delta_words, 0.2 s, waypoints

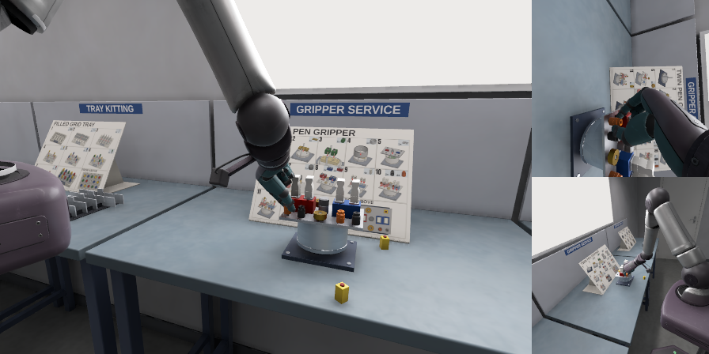R 47 193 565, 52 83 22, -39 1 92, 3, tips 15 35 124, 16 60 125, 7 45 63, -10 43 56, -22 42 51. Base. Camera 311, 0 23 97, 100 -1 0

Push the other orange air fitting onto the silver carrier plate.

R down 3 close 3t500505499i500495499m500500500r500500499l500500500 B500500500
